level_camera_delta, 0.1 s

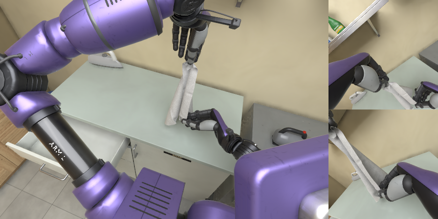R 159 751 561, -86 40 31, 36 5 93, 0, tips 26 72 218, 38 92 221, 6 87 219, -22 88 213, -48 92 192. L 136 413 622, 3 100 8, -34 9 -94, 0, tips 25 -72 218, 38 -89 220, 7 -88 219, -22 -88 213, -48 -92 191. Camera 1807, 4 77 64, 100 -6 0

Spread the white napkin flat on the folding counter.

Rt503528490i498481493m501493497r500500500l500500500 L500500500t503472490i498516493m501508496r500499500l499499500
